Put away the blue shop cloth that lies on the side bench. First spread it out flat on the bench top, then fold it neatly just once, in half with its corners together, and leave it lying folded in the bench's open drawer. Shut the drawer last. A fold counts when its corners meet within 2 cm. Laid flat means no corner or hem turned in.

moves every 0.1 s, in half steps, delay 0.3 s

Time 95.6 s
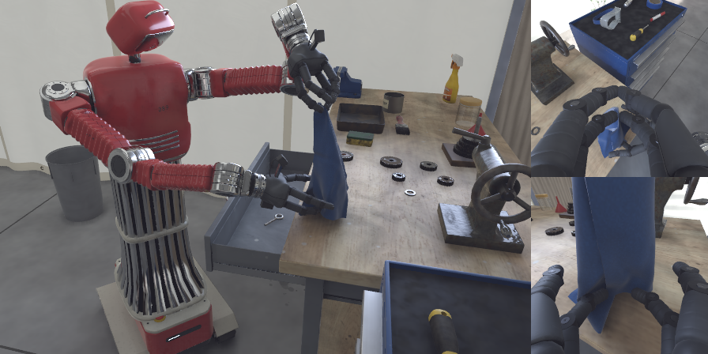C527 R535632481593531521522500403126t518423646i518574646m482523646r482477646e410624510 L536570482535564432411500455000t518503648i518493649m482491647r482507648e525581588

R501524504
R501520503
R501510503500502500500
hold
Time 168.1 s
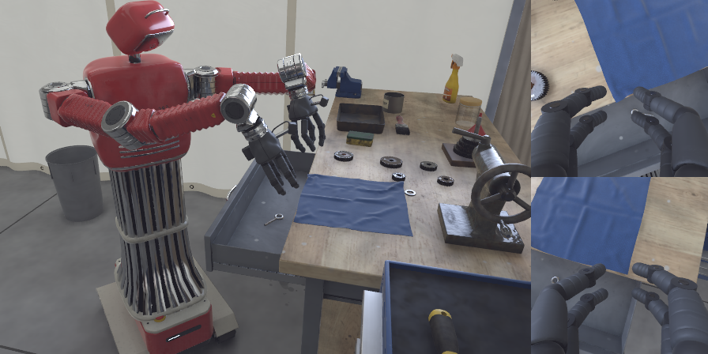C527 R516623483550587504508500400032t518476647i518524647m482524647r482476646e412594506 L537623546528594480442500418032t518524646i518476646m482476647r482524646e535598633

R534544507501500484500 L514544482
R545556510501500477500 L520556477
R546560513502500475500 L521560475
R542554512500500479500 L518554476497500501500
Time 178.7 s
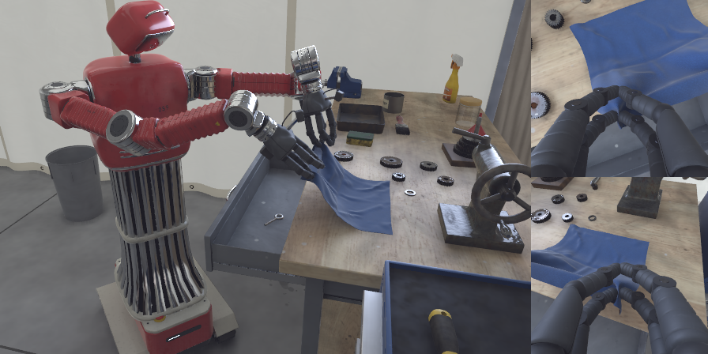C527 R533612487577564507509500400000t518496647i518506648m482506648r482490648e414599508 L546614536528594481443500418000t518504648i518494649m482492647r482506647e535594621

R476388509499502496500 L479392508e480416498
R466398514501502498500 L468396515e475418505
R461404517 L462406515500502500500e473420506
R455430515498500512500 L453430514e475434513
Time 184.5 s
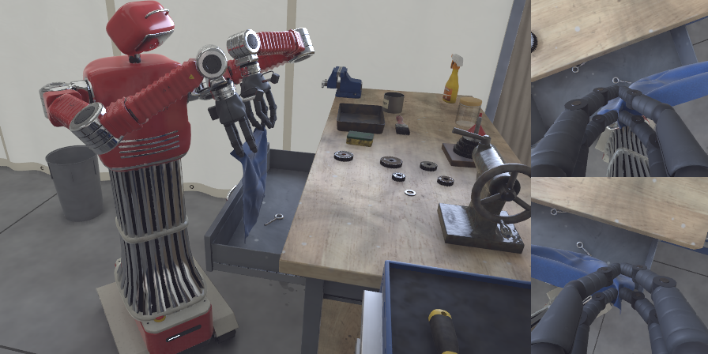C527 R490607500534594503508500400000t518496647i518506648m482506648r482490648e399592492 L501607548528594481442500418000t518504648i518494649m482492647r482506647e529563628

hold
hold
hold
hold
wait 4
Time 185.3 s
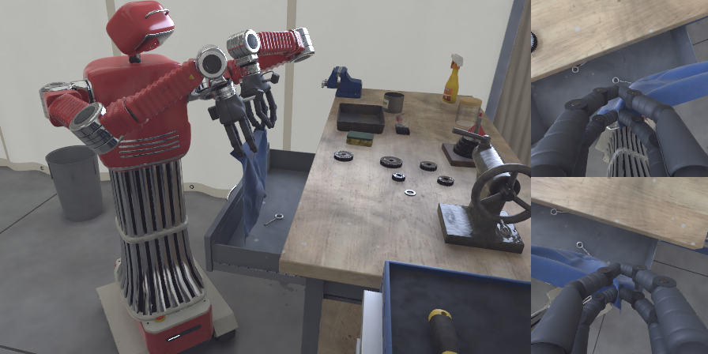C527 R490607500534594503508500400000t518496647i518506648m482506648r482490648e399592492 L501607548528594481442500418000t518504648i518494649m482492647r482506647e529563628

hold
hold
hold
hold
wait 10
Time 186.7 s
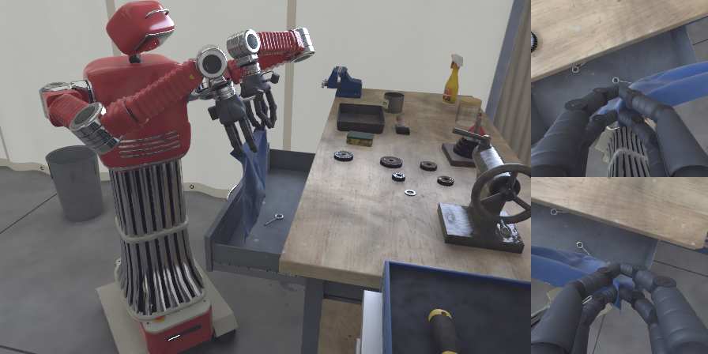C527 R490607500534594503508500400000t518496647i518506648m482506648r482490648e399592492 L501607548528594481442500418000t518504648i518494649m482492647r482506647e529563628

hold
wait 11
R496514501 L497514501
R492532499 L494532500
R492548499 L492546499e505510497
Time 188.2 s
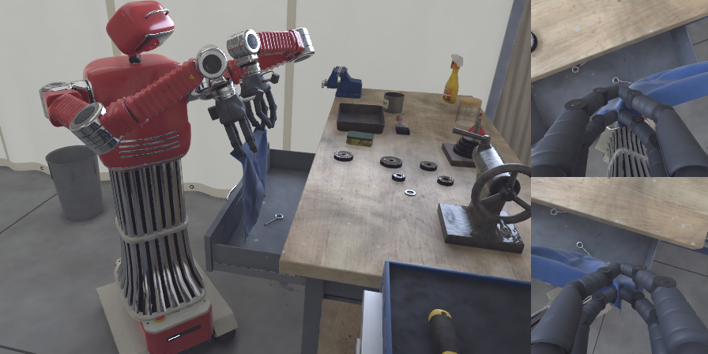C527 R490607500534594503508500400000t518496647i518506648m482506648r482490648e399592492 L501607548528594481442500418000t518504648i518494649m482492647r482506647e529563628

R498552499 L496552499e505512497
R518554495 L518552495
R541552490499500497500 L543552491
R554550488 L556550489
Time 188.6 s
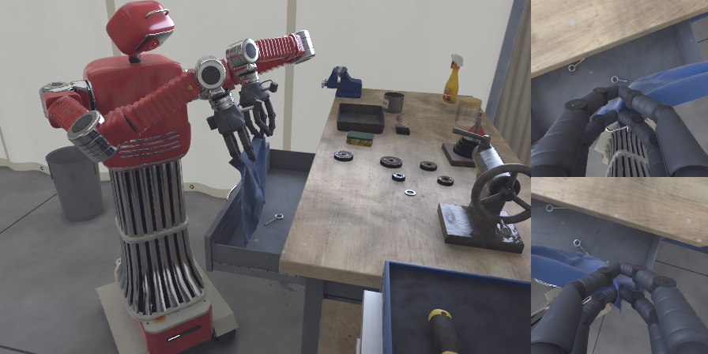C527 R489615499534594503508500400000t518496647i518506648m482506648r482490648e397596491 L500615548528594481442500418000t518504648i518494649m482492647r482506647e529565627

R556550489501500498500 L558552489
R557548487501500496500 L556550489
R557548487 L556550489
R557550487499500497500 L556550489
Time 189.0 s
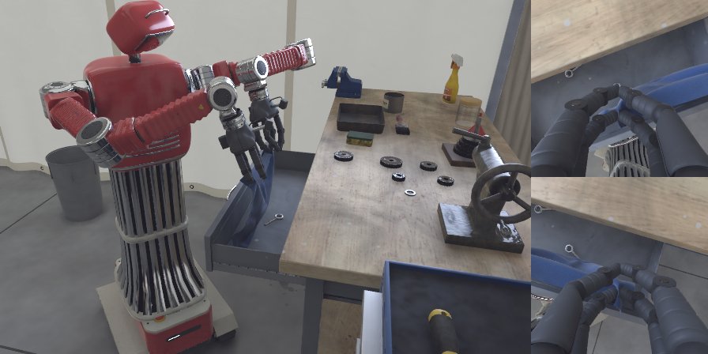C527 R498627497535594503508500400000t518496647i518506648m482506648r482490648e400601494 L509627545528594481442500418000t518504648i518494649m482492647r482506647e531571629

R554548488 L554550490e504520508
R540550492497500497500 L542552493e503516503
R523552495 L527554494501500503500
R505554497498500499500 L507554498503500503500
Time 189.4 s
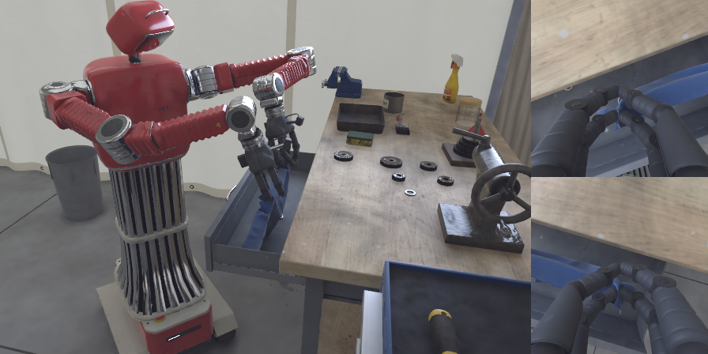C527 R510638494536593504508501400000t518496647i518506648m482506648r482490648e409603502 L521638543528594481442500418000t518504648i518494649m482492647r482506647e533578631

R496552501499500502500 L493552502503500503500
R488546505500500506500 L486546504
R486534504499500508500 L486534506501500503500
R490520505 L490518505
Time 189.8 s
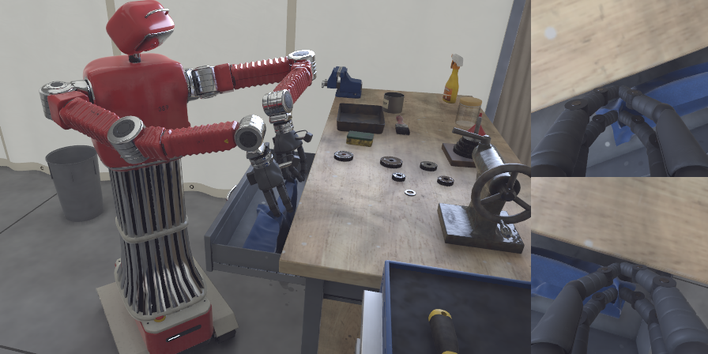C527 R514650493536593503508500400000t518496647i518506648m482506648r482490648e413605508 L526650542526595482442501418000t518504648i518494649m482492647r482506647e534581630

L497506503
hold
hold
L499496502
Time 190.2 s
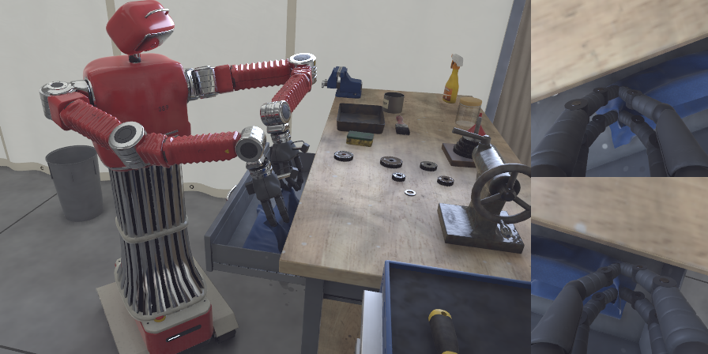C527 R512657494532595503508500400000t518496647i518506648m482506648r482490648e413609509 L524657542524596483442500418000t518504648i518494649m482492647r482506647e534584629

hold
hold
hold
hold
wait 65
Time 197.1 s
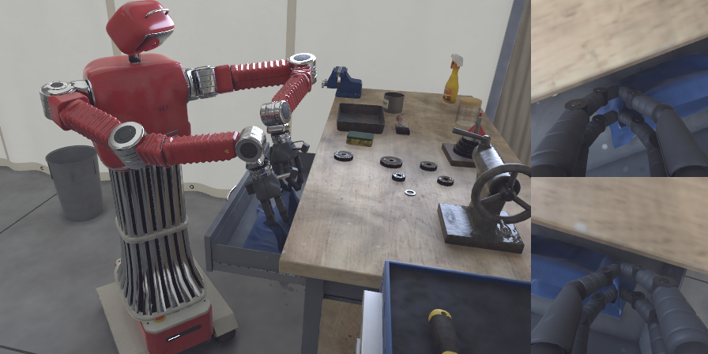C527 R512657494532595503508500400000t518496647i518506648m482506648r482490648e413609508 L524657542524596483443500418000t518504648i518494649m482492647r482506647e534584629

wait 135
R498480499 L497480501498500499500
R498460499499500497500 L497462501497502497500
R492440499e488476479 L491442501496502494500
R483430501e481472473 L482432503496500494500e499472504
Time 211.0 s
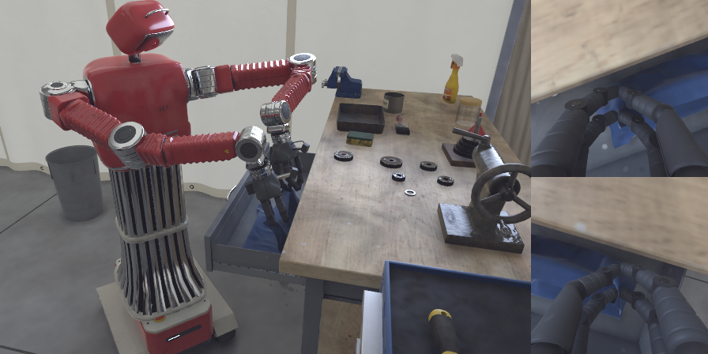C527 R512657494532595503508500400000t518496647i518506648m482506648r482490648e413609508 L524657542524596483443500418000t518504648i518494649m482492647r482506647e534584629

R465426504501500498500 L465426505
R450426511 L450426511
R441432513 L441432513
R439430512 L439430514
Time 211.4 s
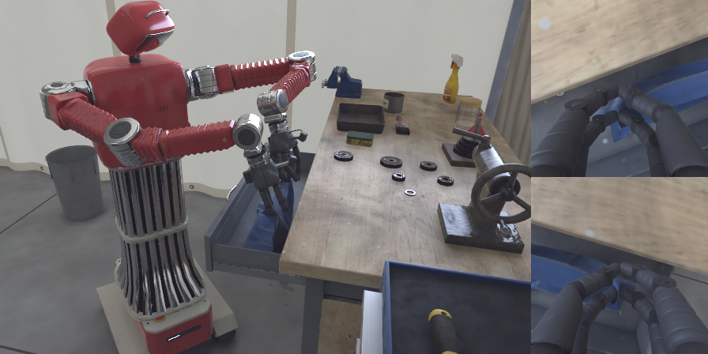C527 R511647494534594502508499400000t518496647i518506648m482506648r482490648e411605505 L522647542527594480442499418000t518504648i518494649m482492647r482506647e534581630

R439432514 L439432514
R437430513 L439432514e488456484
R441436513 L445436514
R448442513 L450442513
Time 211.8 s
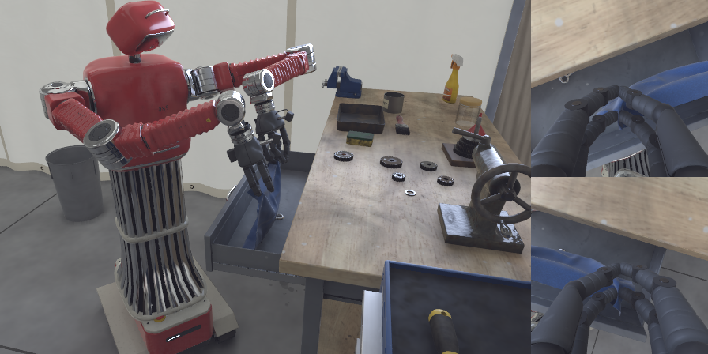C527 R500632496535594502508499400000t518496647i518506648m482506648r482490648e402604495 L511632544528594480442499418000t518504648i518494649m482492647r482506647e532574629

R456450511 L456452511
R461456511 L462456509
R466464508e481484488 L468462509
R472468508e479476487 L472470508
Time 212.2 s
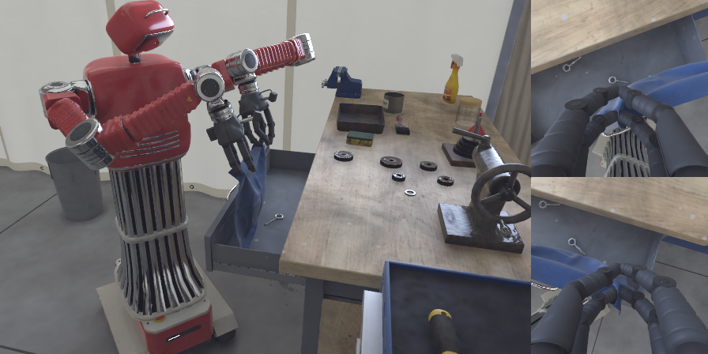C527 R488619498535594502508499400000t518496647i518506648m482506648r482490648e394601489 L499619547528594480442500418000t518504648i518494649m482492647r482506647e530566626

R484480505e486482491 L484482505
Re495492496
hold
L499496502
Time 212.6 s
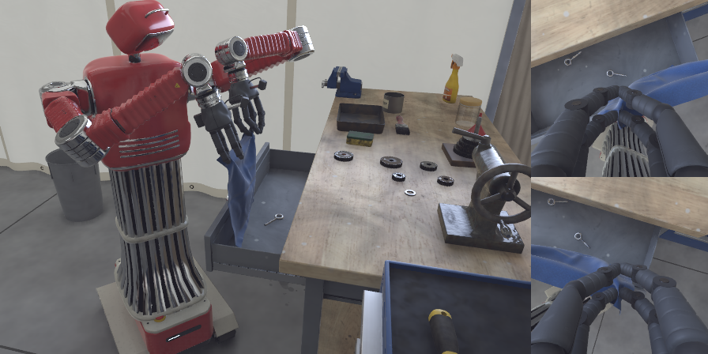C527 R481611500535594502508500400000t518496647i518506648m482506648r482490648e390597486 L492611548528594480442500418000t518504648i518494649m482492647r482506647e528560623

hold
hold
hold
hold
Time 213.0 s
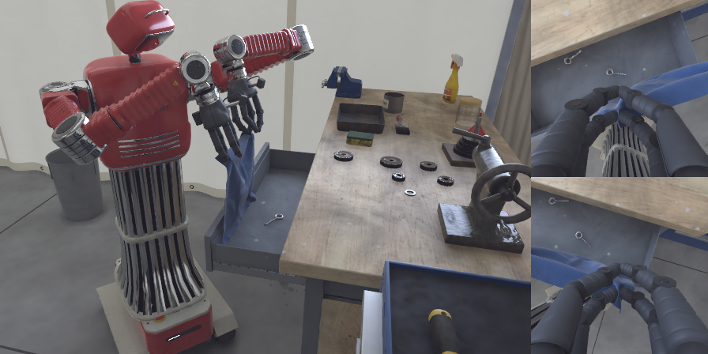C527 R480611500534594503508500400000t518496647i518506648m482506648r482490648e390596486 L491611548527594480442500418000t518504648i518494649m482492647r482506647e528560623

L499498502
hold
hold
hold
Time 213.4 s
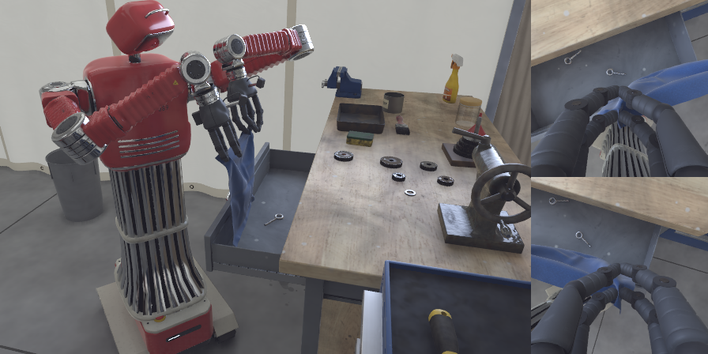C527 R480611500534594503508500400000t518496647i518506648m482506648r482490648e390596486 L491611548527594480442500418000t518504648i518494649m482492647r482506647e528560623

hold
hold
hold
hold
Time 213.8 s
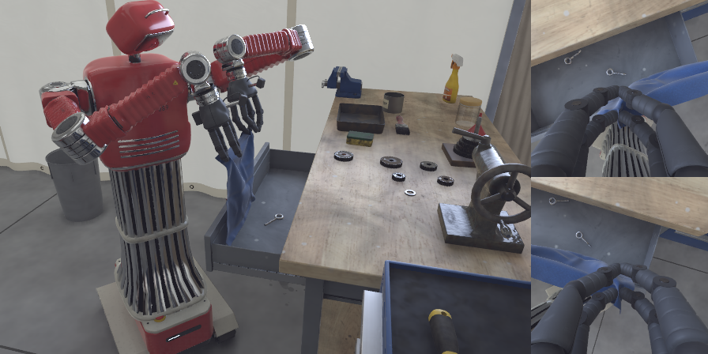C527 R480611500534594503508500400000t518496647i518506648m482506648r482490648e390596486 L491611548527594480442500418000t518504648i518494649m482492647r482506647e528560623

hold
hold
hold
hold
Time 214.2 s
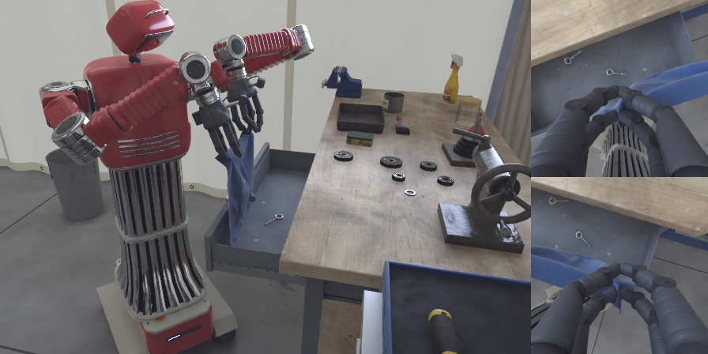C527 R480611500534594503508500400000t518496647i518506648m482506648r482490648e390596486 L491611548527594480442500418000t518504648i518494649m482492647r482506647e528560623

hold
hold
hold
hold
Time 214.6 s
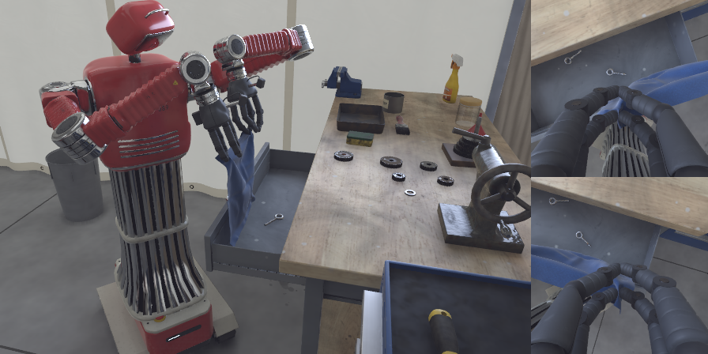C527 R480611500534594503508500400000t518496647i518506648m482506648r482490648e390596486 L491611548527594480442500418000t518504648i518494649m482492647r482506647e528560623

hold
hold
hold
hold
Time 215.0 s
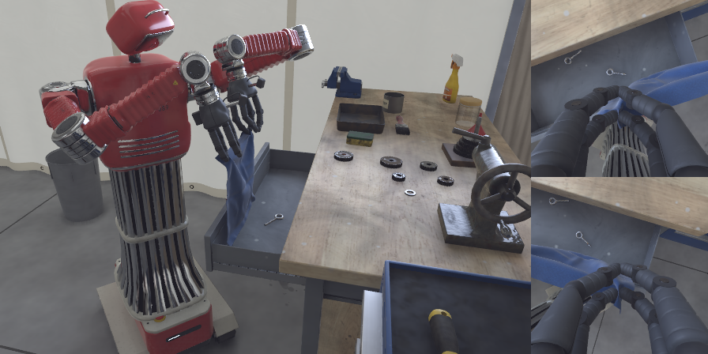C527 R480611500534594503508500400000t518496647i518506648m482506648r482490648e390596486 L491611548527594480442500418000t518504648i518494649m482492647r482506647e528560623

hold
hold
hold
hold
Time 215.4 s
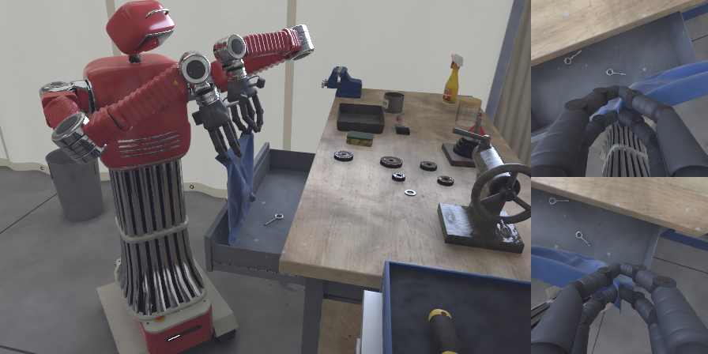C527 R480611500534594503508500400000t518496647i518506648m482506648r482490648e390596486 L491611548527594480442500418000t518504648i518494649m482492647r482506647e528560623

hold
hold
hold
hold
hold
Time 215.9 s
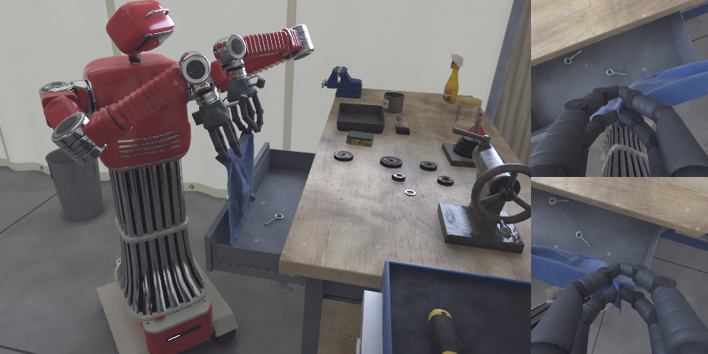C527 R480611500534594503508500400000t518496647i518506648m482506648r482490648e390596486 L491611548527594480442500418000t518504648i518494649m482492647r482506647e528560623

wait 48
R502510501 L504510501
R508524501 L508524501
R520530498 L520530498
R529528495 L529528495
R536526493 L535526495
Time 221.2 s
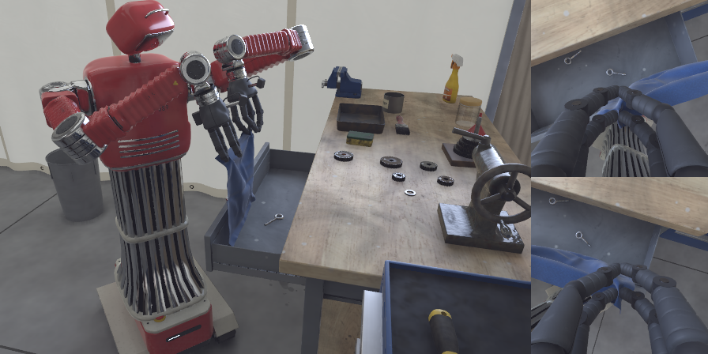C527 R480612500534594503508500400000t518496647i518506648m482506648r482490648e390596486 L492612548528594480442500418000t518504648i518494649m482492647r482506647e528561623

R538528491500502500500 L540528494e506520514
R541530490 L540530492
R541532490 L541534490
R543540491 L545540491
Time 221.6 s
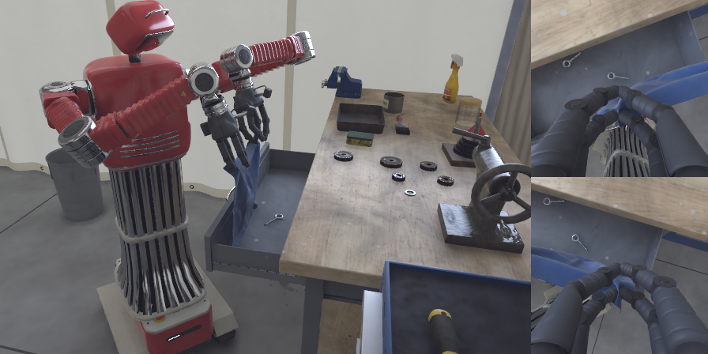C527 R486618499534594503508500400000t518496647i518506648m482506648r482490648e393599488 L497618547527594480442500418000t518504648i518494649m482492647r482506647e530566625

R547546490499500497500 L547544492
R547546490 L549546491
R547546490499500496500 L547548490
R548548488 L549550491
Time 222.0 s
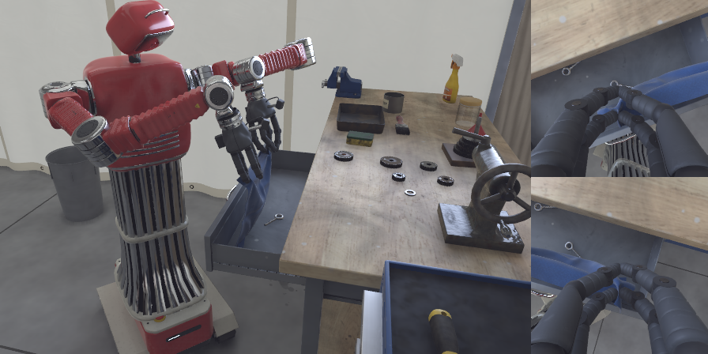C527 R495626496534594503508500400000t518496647i518506648m482506648r482490648e399601493 L506626545527594480442500418000t518504648i518494649m482492647r482506647e531571627

R547546490499500497500 L547548490
R543546491499500497500 L545546491e502516501
R537548491 L538548493
R521550494498500499500 L520548496502500501500
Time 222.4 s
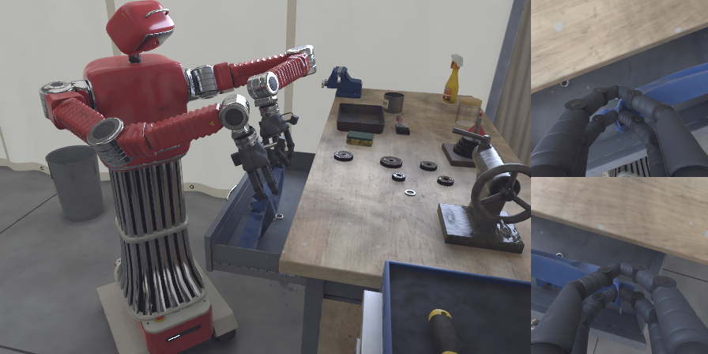C527 R506637494535593503508501400000t518496647i518506648m482506648r482490648e406603499 L517637542527594480442500418000t518504648i518494649m482492647r482506647e533577629

R504548501499500504500 L504548501503500503500
R493542502498500506500 L493544502504502506500
R493532502498500506500 L492534504503502505500
R495518503 L495518503501500503500
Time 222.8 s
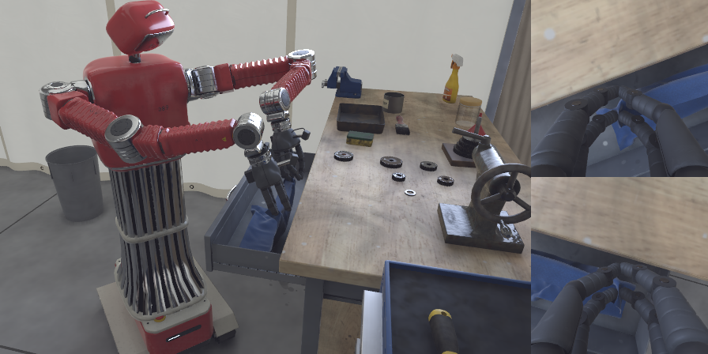C527 R513648492536593503508500400000t518496647i518506648m482506648r482490648e413605507 L525648541527594481442500418000t518504648i518494649m482492647r482506647e534581629

hold
hold
hold
hold
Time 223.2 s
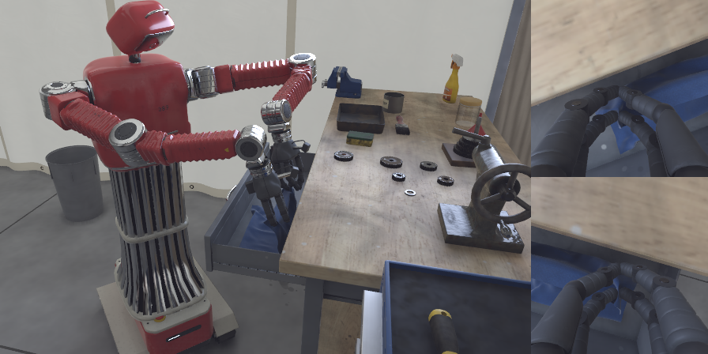C527 R512656493532595503508500400000t518496647i518506648m482506648r482490648e413608509 L524656541524596483442500419000t518504648i518494649m482492647r482506647e534584628

hold
hold
hold
hold
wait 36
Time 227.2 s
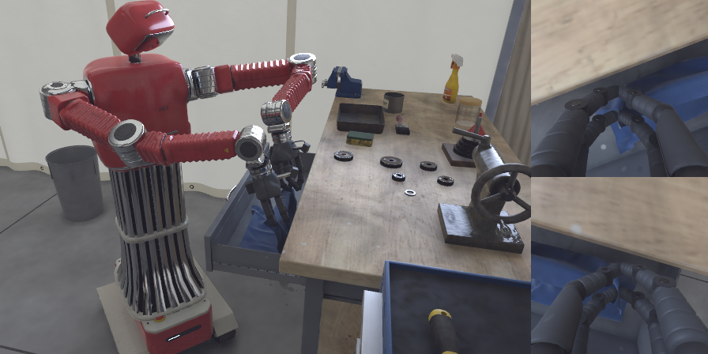C527 R512656493532595503508500400000t518496647i518506648m482506648r482490648e413608508 L524656541524596483442500418000t518504648i518494649m482492647r482506647e534584628

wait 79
R497482501 L497482503
R497464501 L495464503499500497500
R493442502501500498500 L492444504496500494500
R491432503e487468481 L490432505496500494500e499476510
R482426505499498497500 L482426505497500495500e496470511
R475428507 L474428508499500497500e494472504
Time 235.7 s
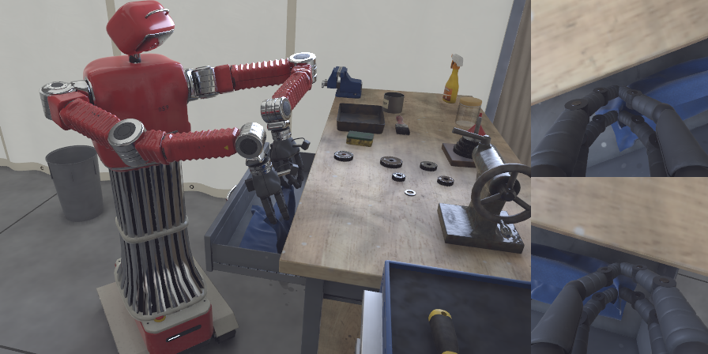C527 R512653492533595503508500400000t518496647i518506648m482506648r482490648e413606508 L523653541525595483442500418000t518504648i518494649m482492647r482506647e534583628

R468434509 L467434510e495474503
R463434509 L463434511
R462436509 L462438509
R463440509 L464440507
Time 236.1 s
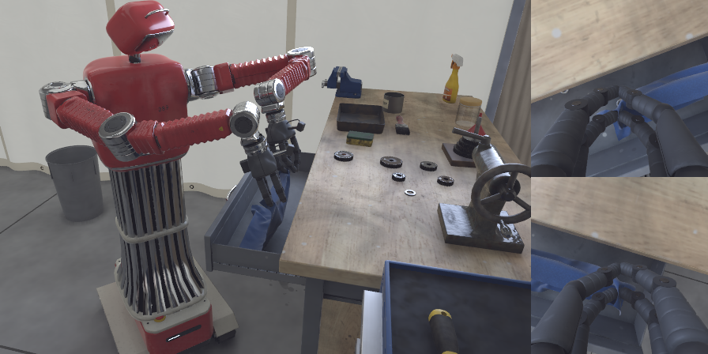C527 R509639493534594502508499400000t518496647i518506648m482506648r482490648e409601503 L520639542528594480442500418000t518504648i518494649m482492647r482506647e533578630

R472448508502500501500 L474450508
R484460505 L483462507
R492476504 L492478504
hold
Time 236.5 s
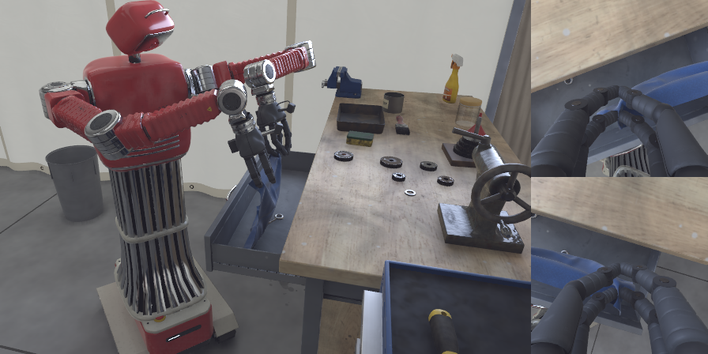C527 R501626495534594502508499400000t518496647i518506648m482506648r482490648e404597497 L512626543528594480442500418000t518504648i518494649m482492647r482506647e532572629

hold
hold
L499496502
hold
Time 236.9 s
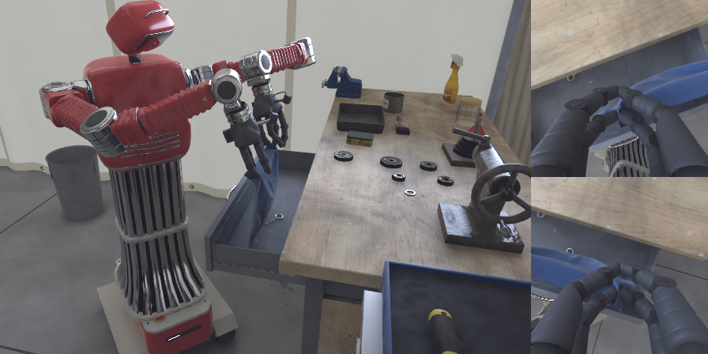C527 R499621496534594503508500400000t518496647i518506648m482506648r482490648e403595496 L510621544528594480442500418000t518504648i518494649m482492647r482506647e531570629

hold
hold
hold
hold
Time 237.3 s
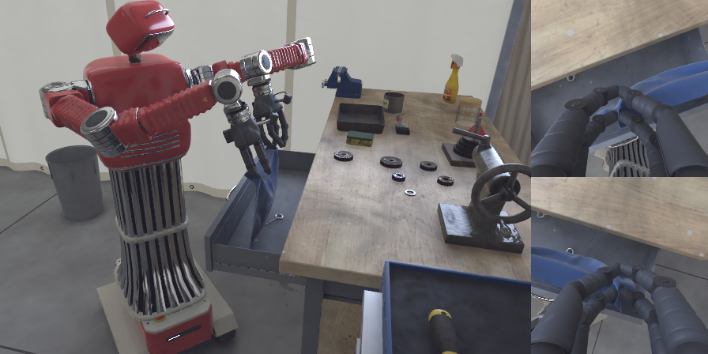C527 R499621496534594503508500400000t518496647i518506648m482506648r482490648e403595496 L510621544528594480442500418000t518504648i518494649m482492647r482506647e531570629

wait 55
R514500496 L513500498
R530502493498500499500 L530502493
R540502492499500496500 L545504491499500497500
R543500491499502489500 L549500491
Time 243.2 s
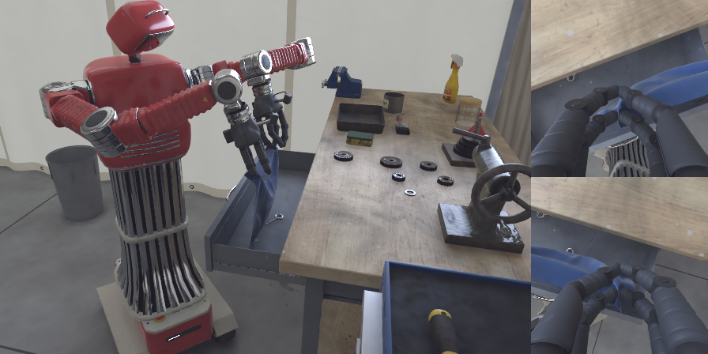C527 R499621496534594503508500400000t518496647i518506648m482506648r482490648e403595496 L511621544528594480442500418000t518504648i518494649m482492647r482506647e531570629

R544496489500502485500 L547498490
R546494488499500483500 L547496490500500500500e500502506
R546494488500500481500 L549498491e500500506
R544496489500500481500 L547496490
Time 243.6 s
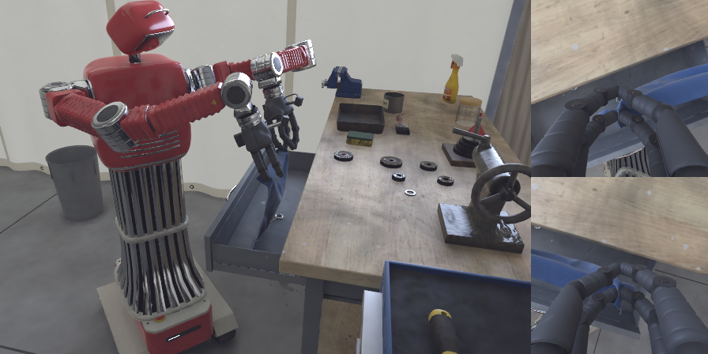C527 R508622493538592503508500400000t518496647i518506648m482506648r482490648e408593501 L520622542528594480442500418000t518504648i518494649m482492647r482506647e532572630

R539496489500500481500 L543496491
R536496493500500485500 L536496493
R520496496501500492500 L522496497
R506494500499500496500
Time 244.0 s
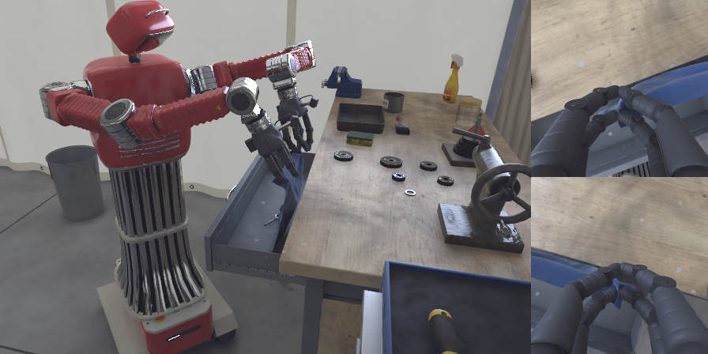C527 R518621491549587504508500400000t518496647i518506648m482506648r482490648e412593505 L530622539528594480442500418000t518504648i518494649m482492647r482506647e532573631

L499496502
hold
hold
hold
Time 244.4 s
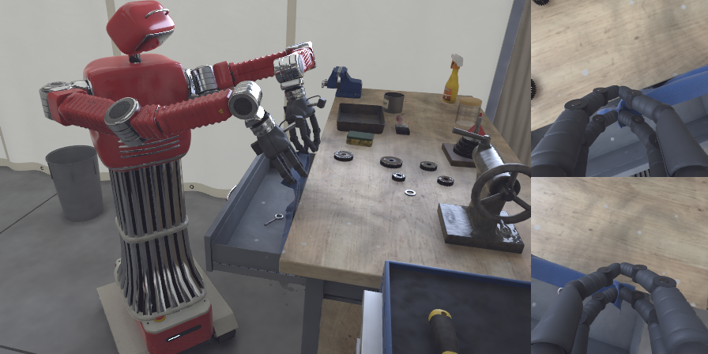C527 R522621490554584504508500400000t518496647i518506648m482506648r482490648e414593508 L534622538528594480442500418000t518504648i518494649m482492647r482506647e532574631

hold
hold
hold
hold
hold
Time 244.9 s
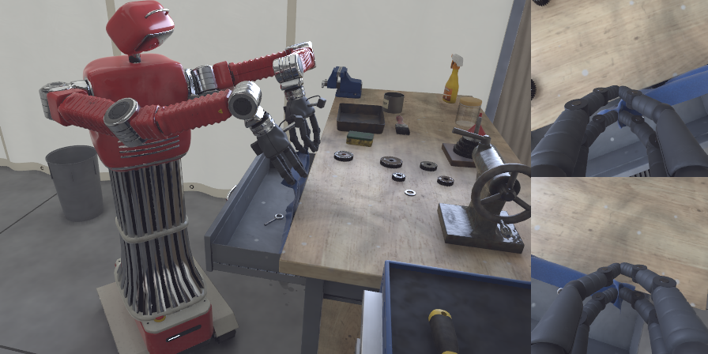C527 R522621490554584504508500400000t518496647i518506648m482506648r482490648e413593507 L534622538528594480442500418000t518504648i518494649m482492647r482506647e532574631

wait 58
R497484503 L497484503
R494470504 L495468503
R488456505 L488454505
R479452506499498502500 L479448506
R458462512499498510500 L459458510
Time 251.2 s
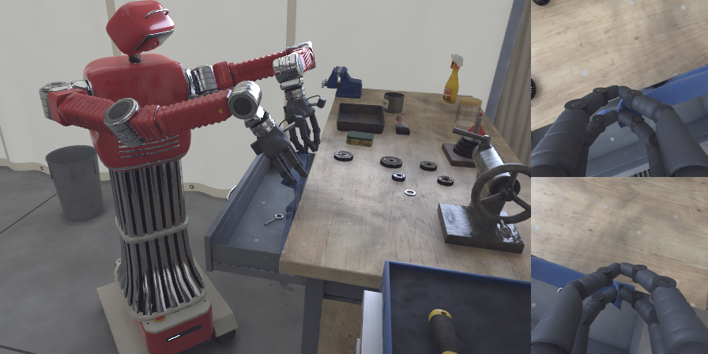C527 R522620490554584504508500400000t518496647i518506648m482506648r482490648e413593507 L534621538528594480442500418000t518504648i518494649m482492647r482506647e532573631

R438478518498500518500 L438476518
R424492520499500523500e466502462 L424490522e494482498
R417498522498500525500e464500461 L418494520
R422500519500500521500 L425496518
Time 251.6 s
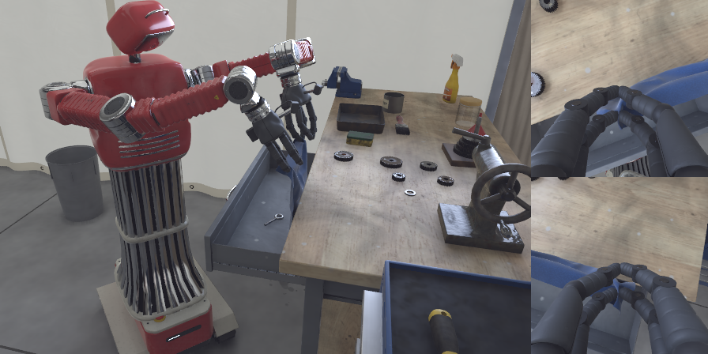C527 R517612491552585504508499400000t518496647i518506648m482506648r482490648e411589505 L530612539528594480442500418000t518504648i518494649m482492647r482506647e531570630

R433500518501500517500 L434498516
R442502517501500511500 L446500516
R445502514 L449500515
R446502512 L450498513
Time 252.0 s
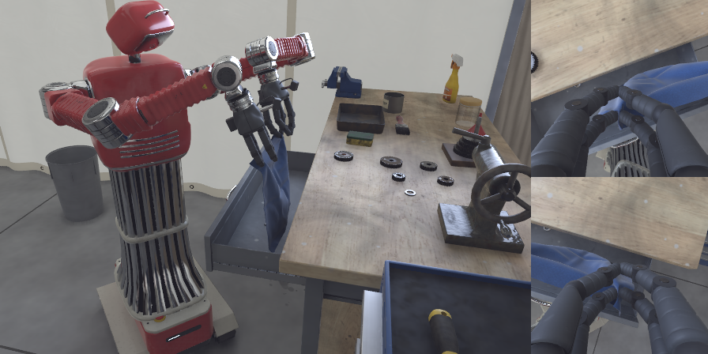C527 R501612495539592502508499400000t518496647i518506648m482506648r482490648e403590497 L513611543529594480442500418000t518504648i518494649m482492647r482506647e530566629

R450502513 L452500512
R453504514 L456504513
R461510511 L463508511
R477518507 L481518507
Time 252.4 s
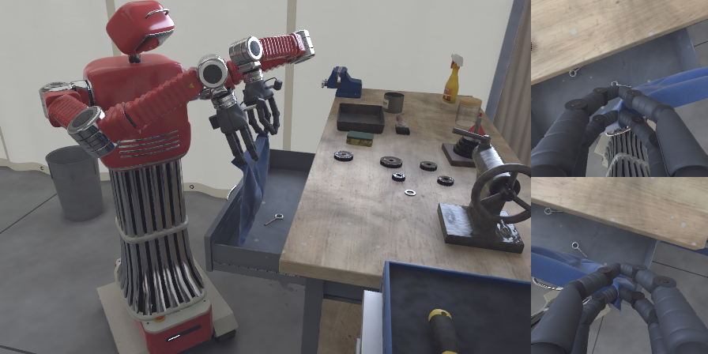C527 R490612498535594502508500400000t518496647i518506648m482506648r482490648e396594490 L503611546529594480442500418000t518504648i518494649m482492647r482506647e529564627

R493526502 L497526501e503506499
R511526499 L515526499e504510506
R520524496 L522522497
R527518496 L529518495
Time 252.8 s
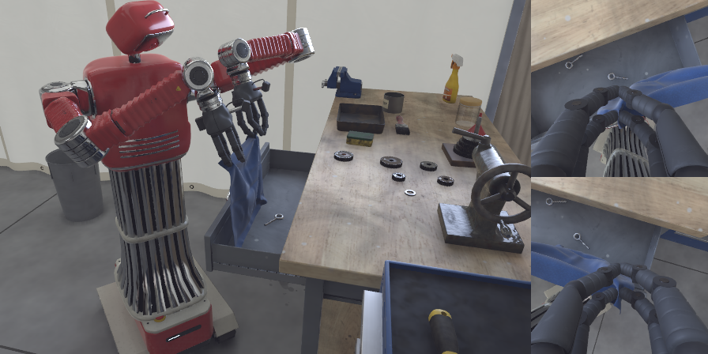C527 R482615500535594502508500400000t518496647i518506648m482506648r482490648e390599486 L495614547529594480442500418000t518504648i518494649m482492647r482506647e529563624

R533514494 L535512495
R538506491 L540506492
R540500492 L542502493
R536498493 L538500491500500500500
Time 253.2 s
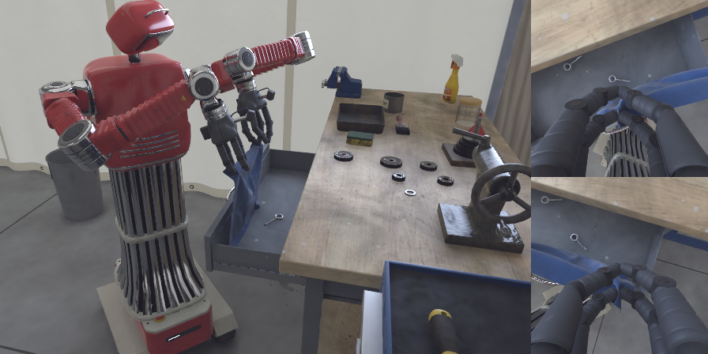C527 R485621499534594503508500400000t518496647i518506648m482506648r482490648e392601488 L500620546528594480442500418000t518504648i518494649m482492647r482506647e530566625

R530498493 L532498493
R518498497 L518498497
hold
hold
